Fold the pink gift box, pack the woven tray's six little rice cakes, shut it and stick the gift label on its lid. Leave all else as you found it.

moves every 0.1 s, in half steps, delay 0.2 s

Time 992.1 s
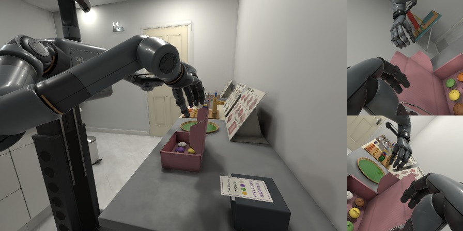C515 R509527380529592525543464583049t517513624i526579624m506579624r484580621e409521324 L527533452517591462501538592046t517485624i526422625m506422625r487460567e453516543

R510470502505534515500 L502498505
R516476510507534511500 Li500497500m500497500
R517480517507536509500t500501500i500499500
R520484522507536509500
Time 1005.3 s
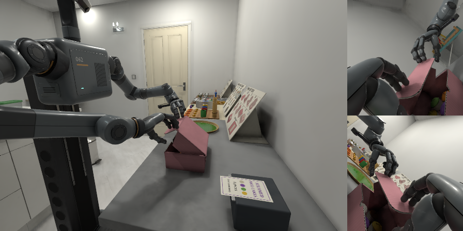C515 R489556394556573539541434563051t517515624i527581625m506585625r484580621e382510315 L506555446527572436498567574057t517490623i527417625m506417624r487460567e424532546

Rm500498500
Rt500497500m500497500r500501500
R502500501 Lm500501500
R504500501
R502500501
Rm500499500
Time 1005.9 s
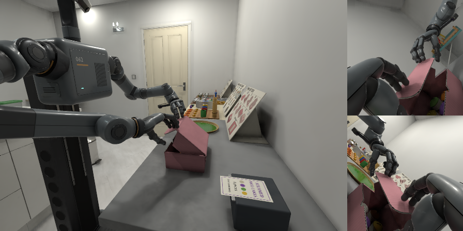C515 R489556394556573539542434563057t516511624i527584625m506585625r484583621e383510315 L506555446526572436498567574057t517490623i527417625m506417624r487460567e424532546

Lm500501501
hold
L504492501t500502500i500498500m500498501
L509478505m500498500
Rm500499499 L514464503503496503500t500503500i500497500m500497499
Rm500498499 L515460499508488507500
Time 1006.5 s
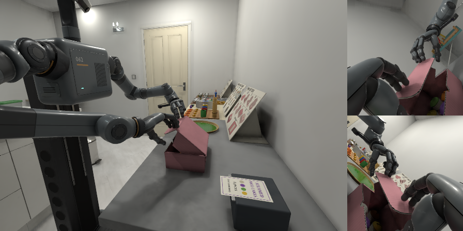C515 R489556394556573539542434563057t516510624i527584625m506584625r484583621e383510315 L506555447527572436498567574058t517490623i527416625m506417625r487460567e424532547

L513462494513480511500t500501500i500499500m500499500e533430538
Rm500498500 L512468490516476514500e541412538
L511472487515474516500t500497500i500501500m500501500
L508472484515474516500t500492500i500503500m500503500r500499498
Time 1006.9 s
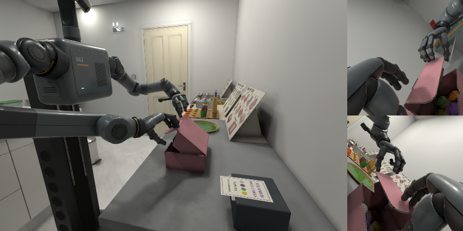C515 R489556394556573539541434563057t516510624i527584625m506584624r484583621e383510315 L509547447528577443488562578063t517493623i527414625m506414624r487460567e429523552

L507474481515474516500t500498500i500501500m500501500r500499500
L509476482515472518500i500501500m500501500r500500501
L508480484515470518500
Rm500498501 L505484481512470519500
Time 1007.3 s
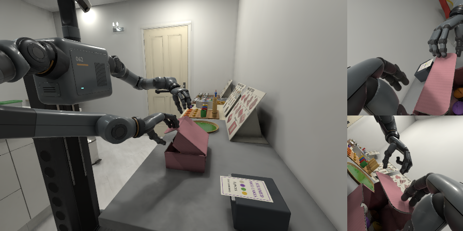C515 R489556394556573539541434563057t516510624i527584625m506584624r484583621e383510315 L511541444527587458467549580056t517488624i527415625m506416625r487459566e435516553

L500492477508470518500t500501500
L495502473506470519500
R502502501m500498500 L489508471503470520500t500502500i500499500m500499500
L487512470501470520500t500501500
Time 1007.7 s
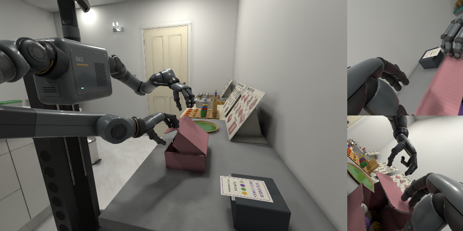C515 R489556394556573539541434563057t516510624i527584625m506584625r484583621e383510315 L511538441522593471444536574058t517490623i527415625m506416625r487460567e441525545

L487512470501470520500t500502500
L490510469501470520500t500501500m500499500
L490510469501470520500t500501500i500499500m500499500
L490510469503470520500t500501500m500499500
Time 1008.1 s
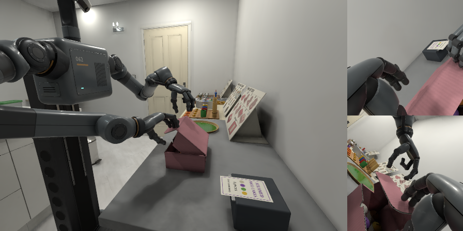C515 R489556394556573539541434563057t516510624i527584625m506583625r484583621e383510315 L508541435513596477424525559060t517491623i527415625m506415625r487460567e445533535

L487510470503470520500t500502500i500499500m500499500
L487512470503470520500i500499500m500499500
L489512473501474520500i500499500m500499500
Rm500499500 L491510478500478517500m500499500
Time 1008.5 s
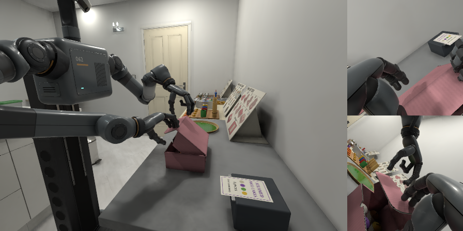C515 R489556394556573539541434563057t516510624i527584625m506583625r484583621e383510315 L505543428503598480409511541062t516493624i527414625m506414625r487460567e451537523

L493506485500484511500
L496502492501492504500
L501500498
hold
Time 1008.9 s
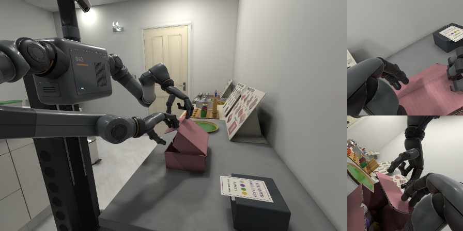C515 R489556394556573540541434563057t516510624i527584625m506584625r484583621e383510315 L503545423495598481403500525064t516494624i527413625m506413625r487460567e454540514

hold
hold
R511490493t500497500i500503500m500502500r500503500 L502514501499500497500
R523478489499500502500m500503500 L502528501498500495500
R543476494494496506500t500494500i501505500m500506499r499506500 L502534501498502495500e487504519
